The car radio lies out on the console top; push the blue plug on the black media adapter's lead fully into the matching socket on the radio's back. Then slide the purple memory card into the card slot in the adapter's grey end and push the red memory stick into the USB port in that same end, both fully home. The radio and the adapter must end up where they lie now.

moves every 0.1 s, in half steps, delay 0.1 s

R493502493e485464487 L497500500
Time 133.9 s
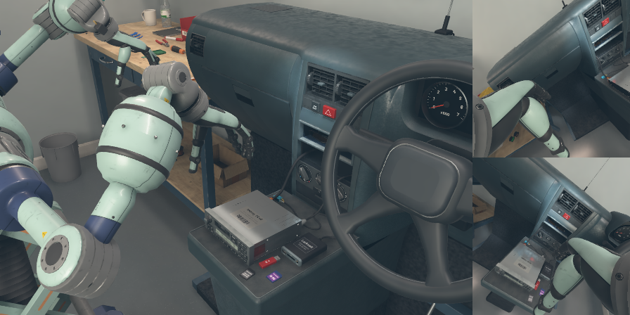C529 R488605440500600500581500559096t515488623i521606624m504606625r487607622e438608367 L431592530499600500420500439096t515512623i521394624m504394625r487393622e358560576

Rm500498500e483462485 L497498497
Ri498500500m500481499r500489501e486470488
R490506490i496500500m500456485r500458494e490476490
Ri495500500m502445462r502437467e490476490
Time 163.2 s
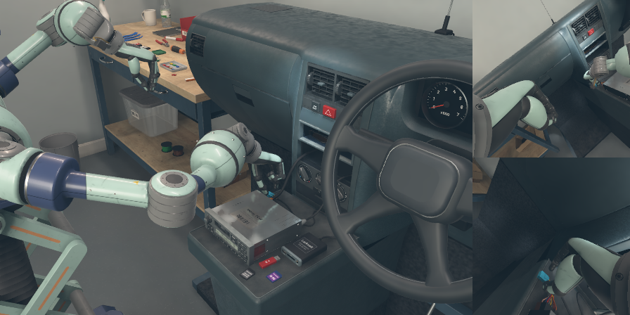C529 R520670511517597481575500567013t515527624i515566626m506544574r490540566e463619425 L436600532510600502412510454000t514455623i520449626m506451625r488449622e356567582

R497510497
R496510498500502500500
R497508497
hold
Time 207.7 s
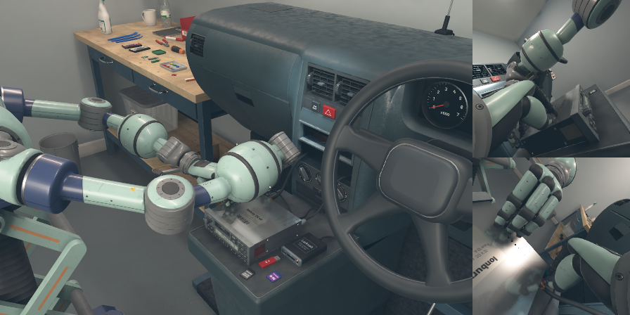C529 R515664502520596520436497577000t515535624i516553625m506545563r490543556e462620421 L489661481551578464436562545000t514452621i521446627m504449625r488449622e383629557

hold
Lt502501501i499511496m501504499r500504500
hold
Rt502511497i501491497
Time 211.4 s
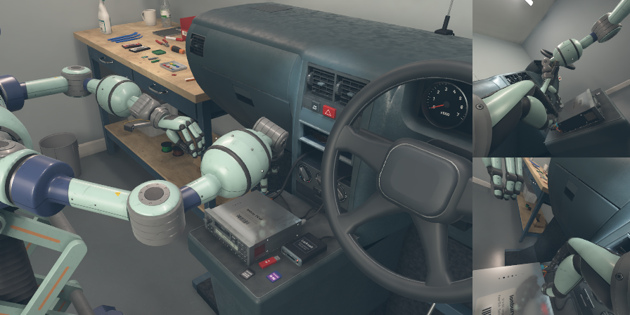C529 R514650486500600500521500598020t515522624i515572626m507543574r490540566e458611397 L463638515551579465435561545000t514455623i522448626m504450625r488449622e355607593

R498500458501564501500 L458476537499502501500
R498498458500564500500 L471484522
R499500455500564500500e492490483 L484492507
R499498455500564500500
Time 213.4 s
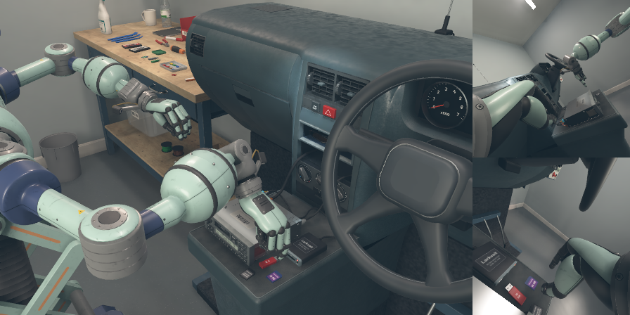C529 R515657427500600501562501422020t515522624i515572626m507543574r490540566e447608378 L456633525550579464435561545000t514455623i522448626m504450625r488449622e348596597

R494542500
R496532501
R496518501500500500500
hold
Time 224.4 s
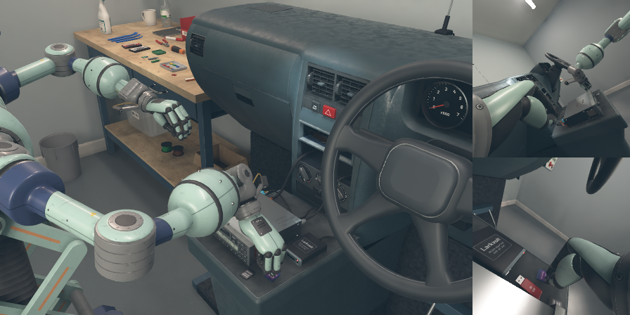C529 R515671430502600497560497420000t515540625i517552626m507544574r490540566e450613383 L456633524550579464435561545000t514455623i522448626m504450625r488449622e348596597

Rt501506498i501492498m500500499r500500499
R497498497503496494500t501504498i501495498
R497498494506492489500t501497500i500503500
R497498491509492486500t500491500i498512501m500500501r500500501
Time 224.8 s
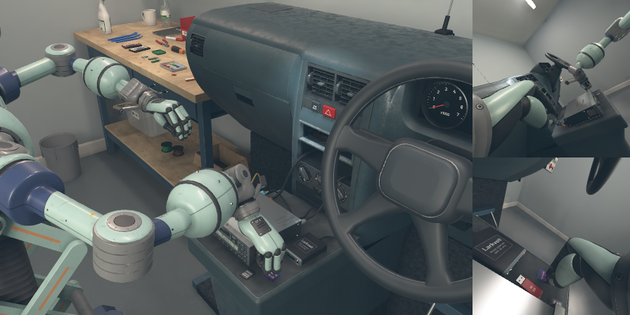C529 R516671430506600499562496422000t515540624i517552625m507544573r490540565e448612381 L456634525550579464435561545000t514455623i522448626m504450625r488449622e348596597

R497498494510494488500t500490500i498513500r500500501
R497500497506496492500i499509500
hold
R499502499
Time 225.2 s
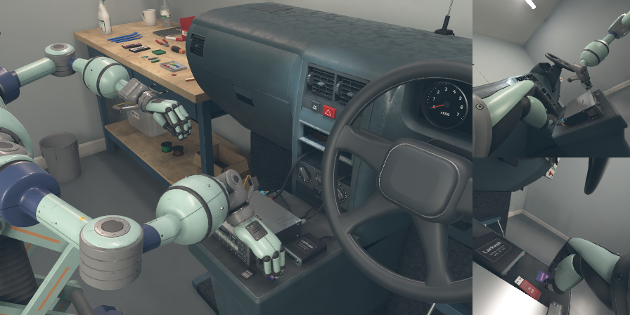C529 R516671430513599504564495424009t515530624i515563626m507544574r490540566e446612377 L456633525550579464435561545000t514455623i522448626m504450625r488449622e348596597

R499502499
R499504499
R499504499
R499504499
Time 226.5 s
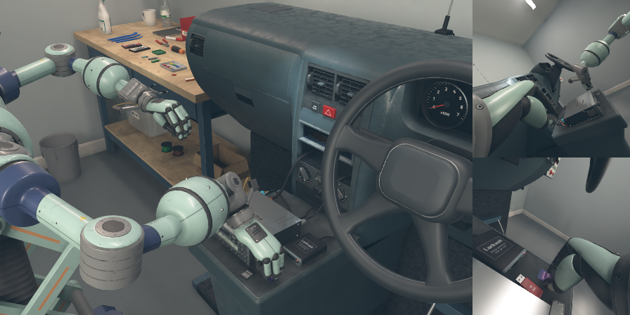C529 R516672430512599504564495424004t515532625i516558626m507544574r490540566e446612377 L456633525550579464435561545000t514455623i522448626m504450625r488449622e348596597

Rt500506500i500498500
Rt500507499
Rt500508499i500500499
Rt500508499
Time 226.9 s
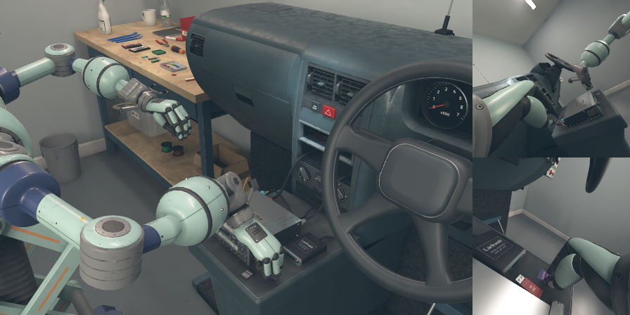C529 R516672430512599504564495424000t515537625i516557626m507544574r490540566e446612377 L456633525550579464435561545000t514455623i522448626m504450625r488449622e348596597

Rt500503499i501495499
R499504496500500500500t500507497i501490497m500500498r500500498
Rm500500497r500500497
Rm500500497
Rm500500497r500500497
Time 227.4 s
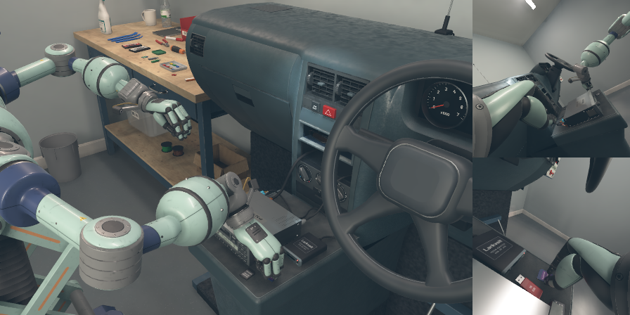C529 R516672430513599504564495424000t515536625i516557626m507544572r490540564e446612377 L456633525550579464435561545000t514455623i522448626m504450625r488449622e348596597

Rm500500497r500500497
hold
Rm500500497r500501498
hold
R499502499
R499500499
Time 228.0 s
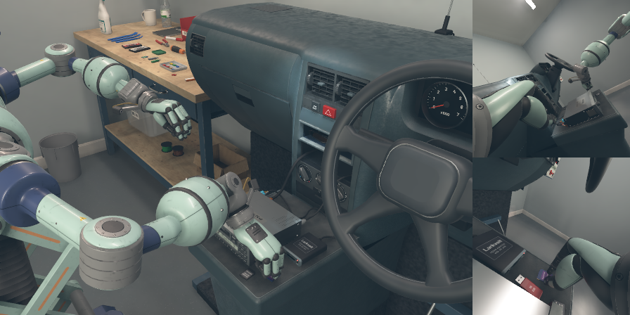C529 R516672430512599504564495424000t515536625i516557626m507544567r490541560e446612377 L456633525550579464435561545000t514455623i522448626m504450625r488449622e348596597

R497498497
R497496497
R499490499
R500486503
R504486510500504500500
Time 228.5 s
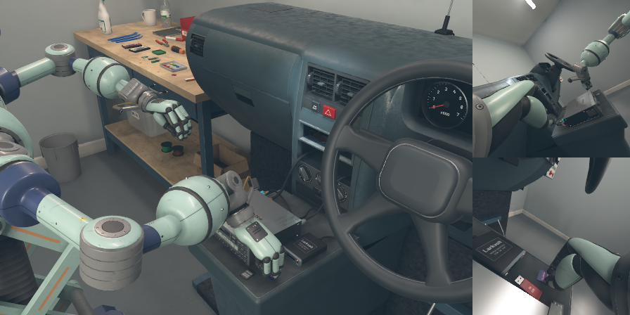C529 R516671430512599504564495424000t514536625i516557626m507544567r490541560e446612377 L456633525550579464435561545000t514455623i522448626m504450625r488449622e348596597

R508490517500508500500
R512496522500510500500
R515498524500512500500
R515498524500512497500
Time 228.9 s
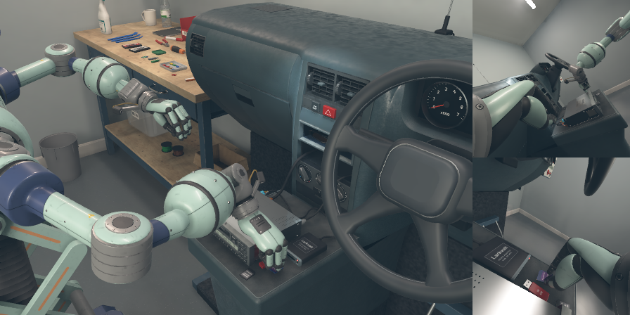C529 R519670435512599504559496419000t514536625i516557626m507544567r490541560e450613384 L456634525550579464435561545000t514455623i522448626m504450625r488449622e348597597

R512498522500510497500
R511498514
R508500509500502500500
R504500504
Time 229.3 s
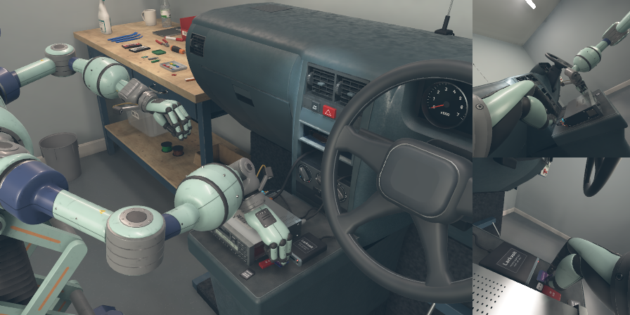C529 R522670439513599503554495416000t514536625i516557626m507544567r490541560e453615389 L456634525550579464435561545000t514455623i522448626m504450625r488449622e348597597

hold
hold
R499498499503502494500
R500498497507506490500
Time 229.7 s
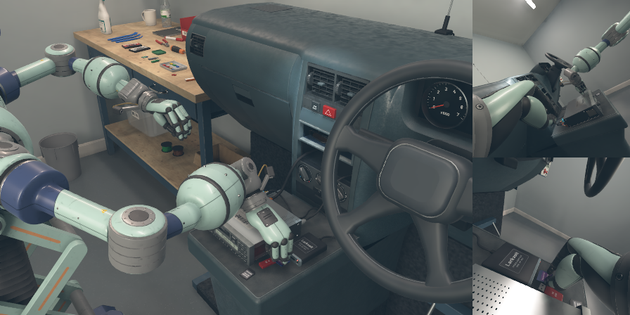C529 R522670439515599504554495416000t514536625i516557626m507544567r490541560e453615389 L456634525550579464435561545000t514455623i522448626m504450625r488449622e348596597

R501498499506504492500
R503498500504502496500
hold
hold
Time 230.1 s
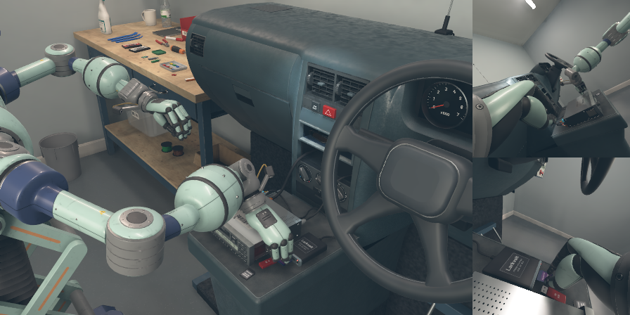C529 R523670440519598507552496414000t514536625i516557626m507544567r490541560e453615388 L456634525550579464435561545000t514455623i522448626m504450625r488449622e348596597

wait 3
R500500500
R501500501
R503498503
R506498503
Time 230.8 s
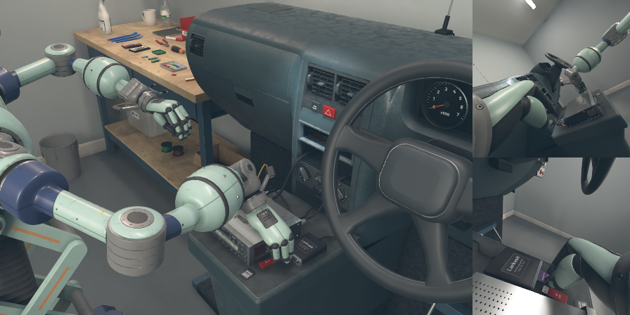C529 R524670440519598507552496414000t514536625i516557626m507544567r490541560e453615389 L456634525550579464435561545000t514455623i522448626m504450625r488449622e348597597

R507498504
R504498504
R503498503
R503498503
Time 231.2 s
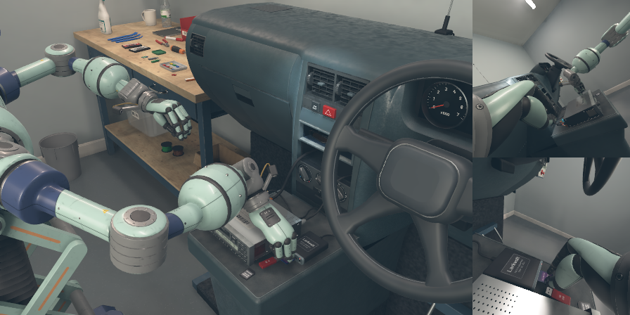C529 R525670441519598507552496415000t514536625i516557626m507544567r490541560e454616390 L456634525550579464435561545000t514455623i522448626m504450625r488449622e348597597

R503498503
hold
hold
hold
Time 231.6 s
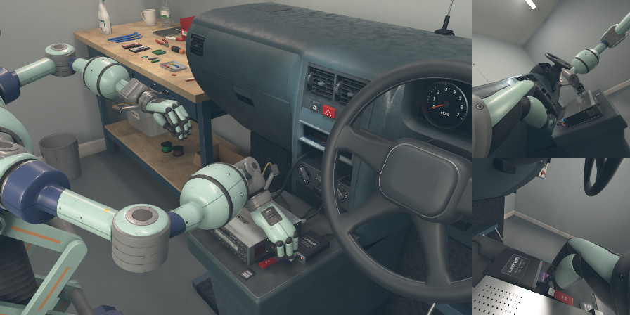C529 R526670442519598507552496415000t514536625i516557626m507544567r490541560e454616391 L456634525550579464435561545000t514455623i522448626m504450625r488449622e348597597

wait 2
R497498497499504499500
R496496496499506499500
R496496498500504500500
R497498497501504501500
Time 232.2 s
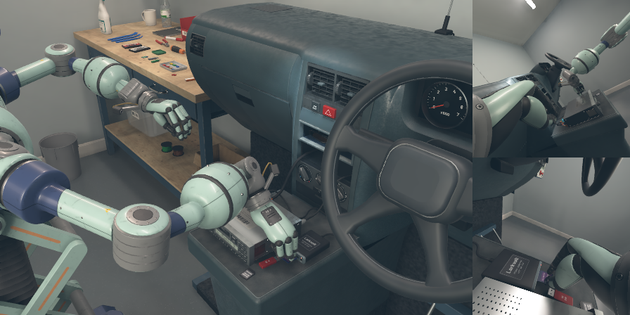C529 R526670441519598506550495413000t514536625i516557626m507544567r490541560e454616392 L456634525550579464435561545000t514455623i522448626m504450625r488449622e348596597

R499498499
hold
hold
R499496499
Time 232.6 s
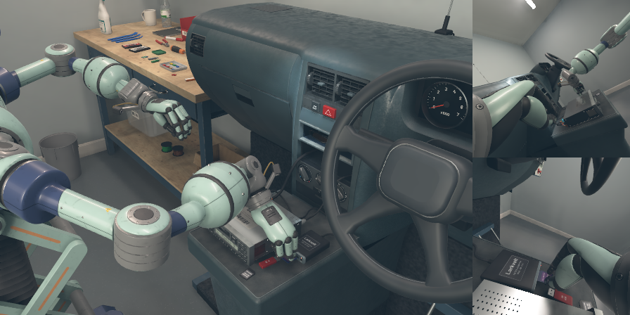C529 R526670441519598506548496412000t514536625i516557626m507544567r490541560e455616392 L456634525550579464435561545000t514455623i522448626m504450625r488449622e348597597

hold
hold
R499498501
hold
hold
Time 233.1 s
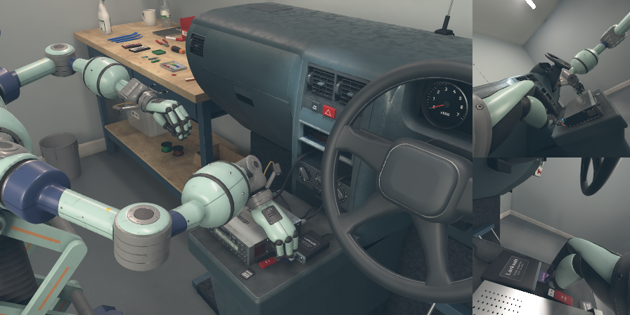C529 R526669442519598506548496412000t514536625i516557626m507544567r490541560e455616392 L456633525550579464435561545000t514455623i522448626m504450625r488449622e348597597

R499496499
hold
hold
R497500500
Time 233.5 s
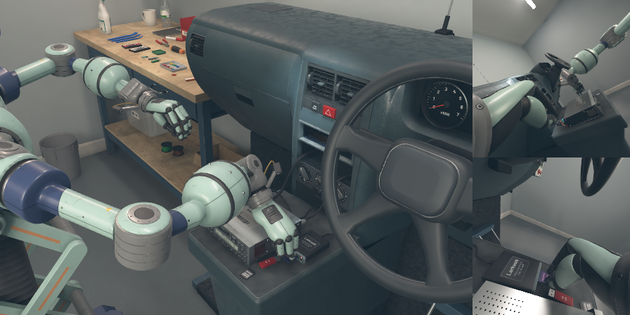C529 R527669442519598506548496412000t514536625i516557626m507544567r490541560e455616392 L456633525550579464435561545000t514455623i522448626m504450625r488449622e348597597

R499500501e511498523
Re511498523
R499498499
R497502500500498500500
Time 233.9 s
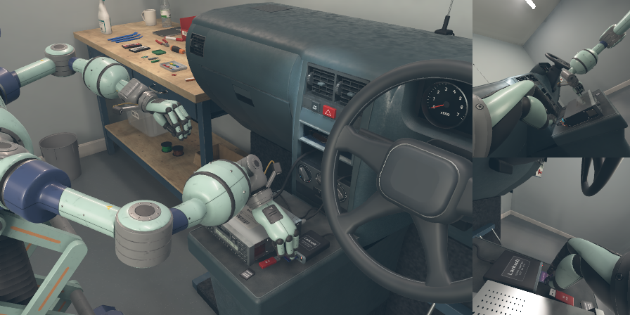C529 R527669442519598506548496413000t514536625i516557626m507544567r490541560e455615393 L456634525550579464435561545000t514455623i522448626m504450625r488449622e348596597

hold
R499500499500496500500
hold
R501498499500496500500
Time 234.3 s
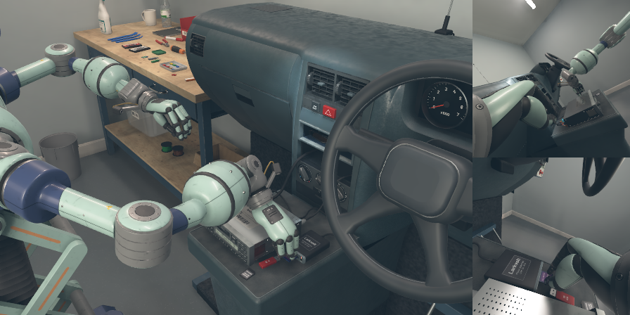C529 R527670442519598506550496414000t514536625i516557626m507544567r490541560e455615393 L456633525550579464435561545000t514455623i522448626m504450625r488449622e348596597

hold
hold
R499498499
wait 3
R500500500
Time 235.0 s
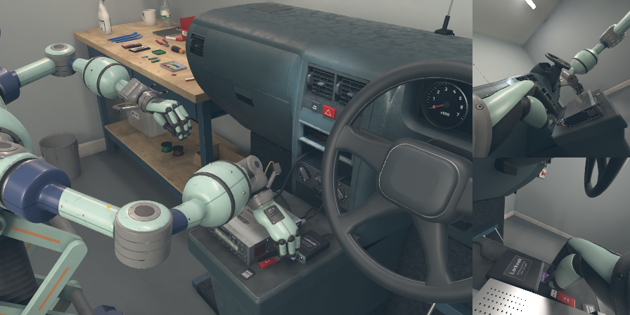C529 R528670443519598506551496414000t514536625i516557626m507544567r490541560e455615393 L456634525550579464435561545000t514455623i522448626m504450625r488449622e348596597

R503502503
R504500504
R503498503
R501498501
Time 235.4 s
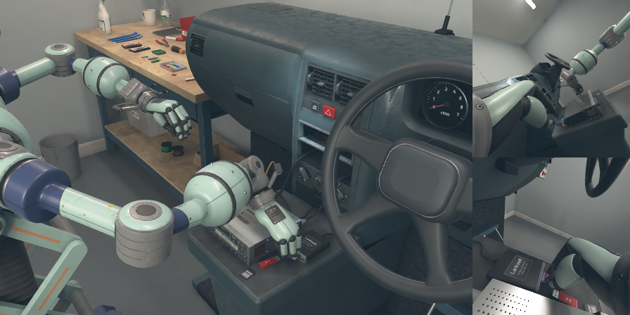C529 R529670443518598506551496414000t514536625i516557626m507544567r490541560e456615394 L456633525550579464435561545000t514455623i522448626m504450625r488449622e348596597

hold
hold
hold
Rt502506498i501493498
Rt501501499i500499499m500500502r500500502
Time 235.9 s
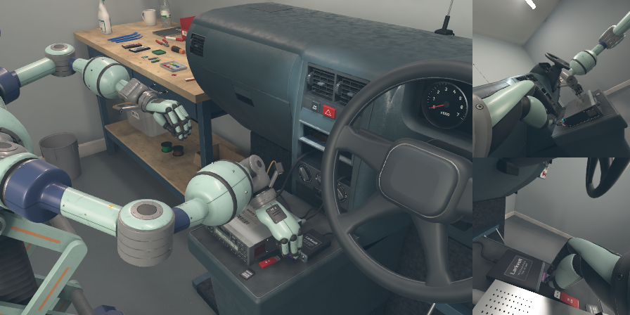C529 R529670444519598506551496414000t514536625i516557626m507544567r490541560e456615394 L456633525550579464435561545000t514455623i522448626m504450625r488449622e348596597

Rt501496500i499505500m500499505r500499505
Rt501494500i499508500m500501504r500499505
Rt501494500i499508500m499501503r500499504
Ri500504500m500500502
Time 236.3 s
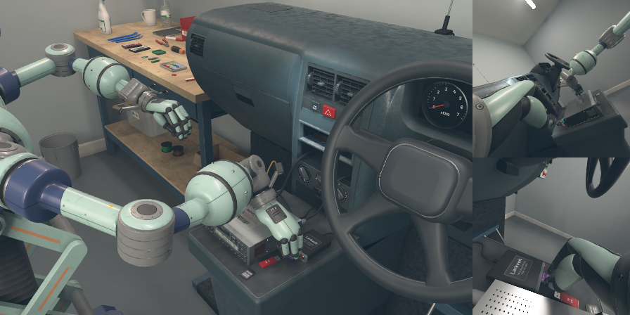C529 R529670444519598506551496414004t515533624i515560626m507544571r490540564e456615394 L456634525550579464435561545000t514455623i522448626m504450625r488449622e348596597

Rm500499503
Rm500499501
Rm500500501
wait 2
R496484498500496500500
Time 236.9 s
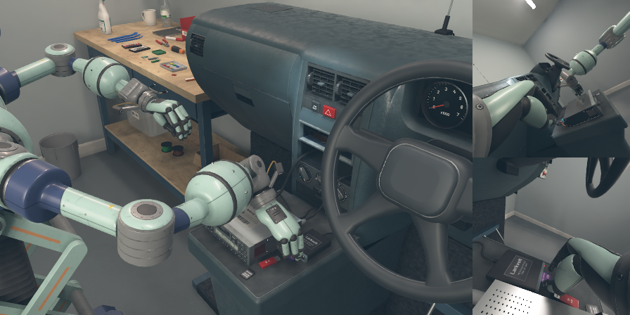C529 R529670444519598506551496414010t515529624i516564626m507544574r490540566e456615394 L456634525550579464435561545000t514455623i522448626m504450625r488449622e348596597

R497470497499490501500
R503468497494474508500
R508474500490454515500
R514478503488442517500
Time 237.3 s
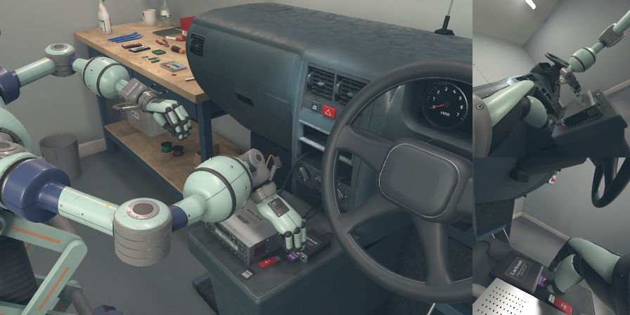C529 R530664444511599505568496427010t515529624i516564626m507544574r490540566e455613392 L456633525550579464435561545000t514455623i522448626m504450625r488449622e348596597

R515482505488440517500
R514488506491438511500
R513494507497436506500
R514500509499436501500
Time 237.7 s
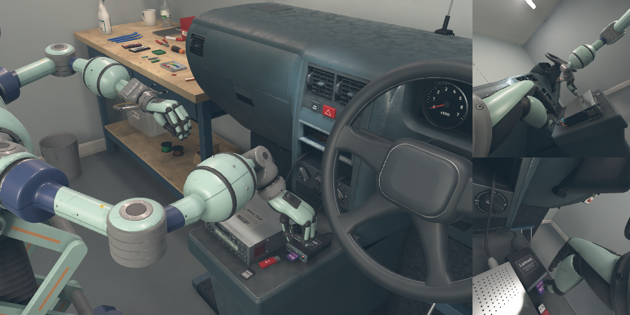C529 R533662445501600500592499461010t515529624i516564626m507544574r490540566e454611389 L456634525550579464435561545000t514455623i522448626m504450625r488449622e348596597

R514504509499436499500
R514508509500436497500e501498501
R515508510501436499500
R515504510503436497500
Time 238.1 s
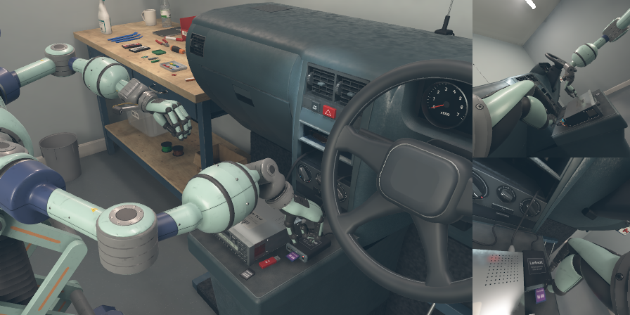C529 R537663448501600500599499515010t515529624i516564626m507544574r490540566e451610384 L456634525550579464435561545000t514455623i522448626m504450625r488449622e348596597

R512506510503438497500
R510504507501452499500
R505502506501466499500
R500500503501482499500
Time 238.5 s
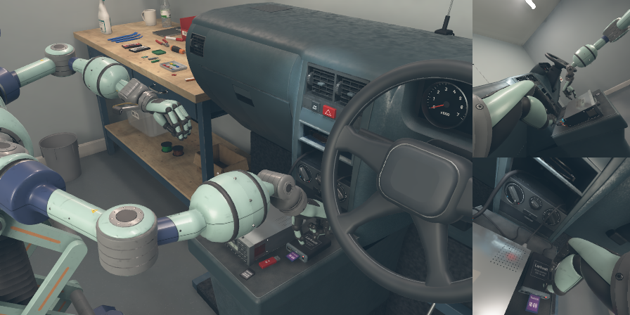C529 R540665450502600502586497551010t515529624i516564626m507544574r490540566e451611385 L456633525550579464435561545000t514455623i522448626m504450625r488449622e348596597

R499500499499494499500
hold
R496498498500500500500
hold
Rt500493502i499511501m499501505r500500501
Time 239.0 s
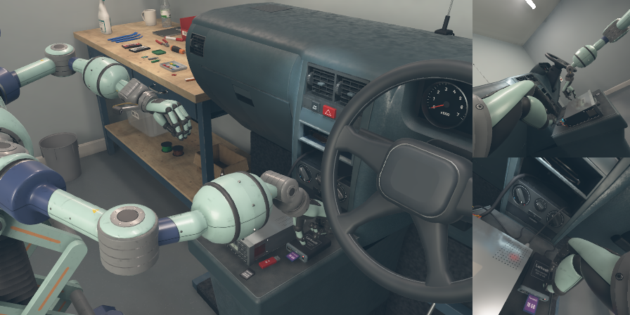C529 R540665450503600501585497553010t515529624i516564626m507544574r490540566e451611385 L456634525550579464435561545000t514455623i522448626m504450625r488449622e348596597

Rt498472501i499530498m498509521r500500513
Rt498454495i500552488m497544539r497525542
Rt500446483i503548484m497577529r496562546
Rt500461482i507535483m496572511r495588521
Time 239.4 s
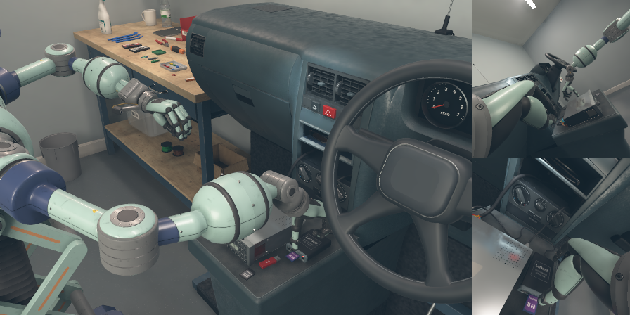C529 R540665450503600501585497553096t514485621i515613617m502584615r487562608e451611385 L456633525550579464435561545000t514455623i522448626m504450625r488449622e348596597

Ri506517490m502540496r500567497
Rt501494494m502517493
Rt501497497r502509495
R497500500t501503503i500498502m501501501r501499501
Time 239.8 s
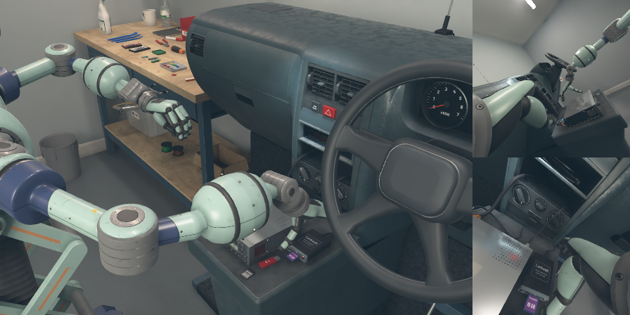C529 R540665450503600501585497553096t515464607i521630607m504629609r487629605e451611385 L456633525550579464435561545000t514455623i522448626m504450625r488449622e348596597

R494510500t500507506i500494505m500494506r500495505
R494522500t500511508i500491507m500490508r500491508
R494526500t500505503i500494504m500495504r500496504
R494524500t500501501i500495504m500495504r500495504
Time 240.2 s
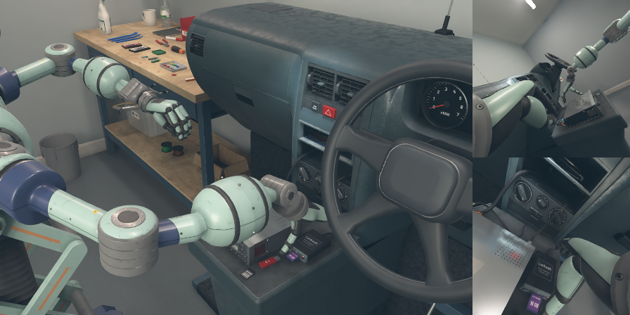C529 R539669450503600501585497553096t515473614i521622614m504621616r487622612e451613385 L456634525550579464435561545000t514455623i522448626m504450625r488449622e348596597

R496522498500498500500i500496503r500497502
R496518498t500499500r500497502
R496514498t500502501
R496512498t500503502i500501500
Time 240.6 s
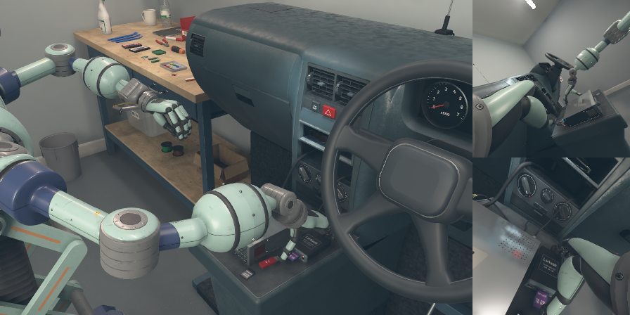C529 R539673450502600501584497554096t515473614i521618616m504618618r487619614e451614385 L456634525550579464435561545000t514455623i522448626m504450625r488449622e348596597

R499506499t500502501i500498501m500499501
Ri500499500m501500500
Rt500501500m500501500
R496498498i500501500m500500499
hold
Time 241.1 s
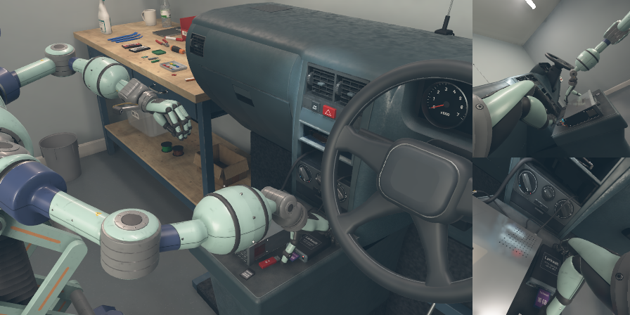C529 R539675450502600501584497554096t515476616i521618617m504618618r487619614e451614385 L456634525550579464435561545000t514455623i522448626m504450625r488449622e348596597

hold
Rt500501501i500499501m500499501r500498501
R497498500t500505503i500495503m500496504r500494504
Rt500508505i500492505m500492506r500491506
Rt500511506i500490506m500490506r500490506
Ri500498501m500488504r500489504
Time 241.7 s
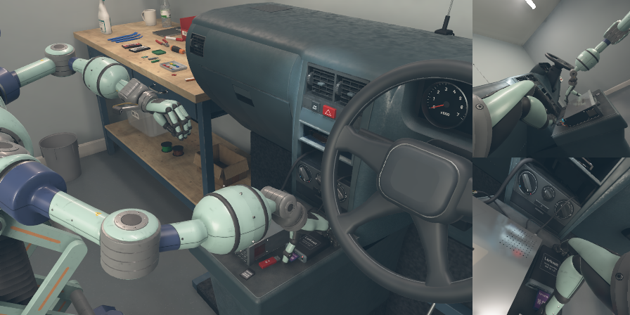C529 R539674450503600501584497554096t515480619i521613621m504613623r487611620e451614385 L456633525550579464435561545000t514455623i522448626m504450625r488449622e348596597

Rt500497498i500501499m500487503r500489502
Rt501504501i500493503m500498500r500496500
R497502497t501512504i500490505m500497501
Rt500515505i500490504m500498500r500502500
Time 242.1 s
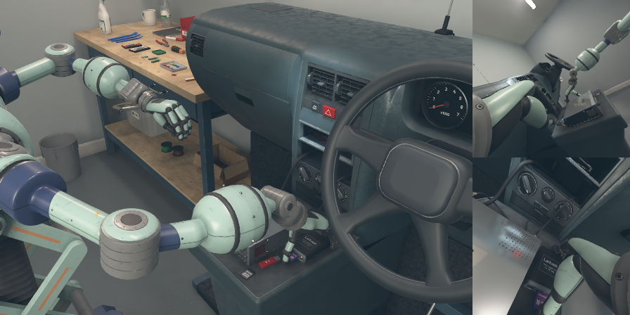C529 R539674451503600502584496554096t515481620i521611622m504610624r488602621e451614385 L456633525550579464435561545000t514455623i522448626m504450625r488449622e348596597

Rt500510503i500492503m500498500
R496504498t500507502m500499500
Rt500508502i500493502m500499500
R497504500t500508502i500492503
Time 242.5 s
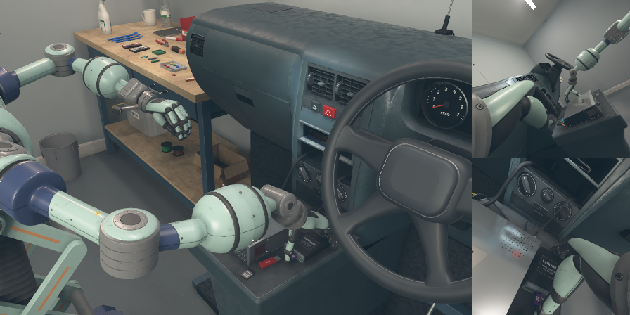C529 R539673451503600502584497554096t515486622i521609623m504607624r487603622e451614385 L456633525550579464435561545000t514455623i522448626m504450625r488449622e348596597

R497502500t500508502m500499500
Rt500509502i500491503m500497501r500499500
R497502497t500509502
Rt500509502
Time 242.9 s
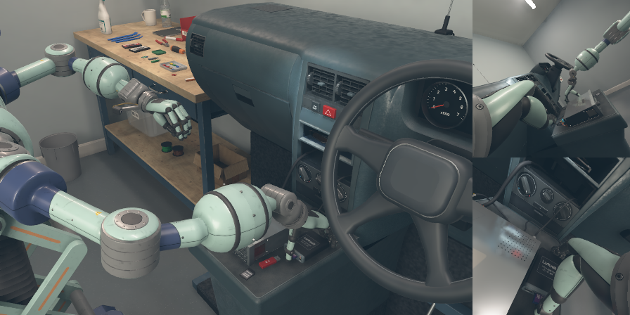C529 R540673451503600501584497554096t515489622i521606624m504605625r488603622e452614386 L456633525550579464435561545000t514455623i522448626m504450625r488449622e348596597

R497500500t500511503i499490503m500497501r500498500
Rt499512503m500496501
Rt500513503i500490503
Rt500514503i500490503m500497501
Rt500519504i500485502m500492500r500497500
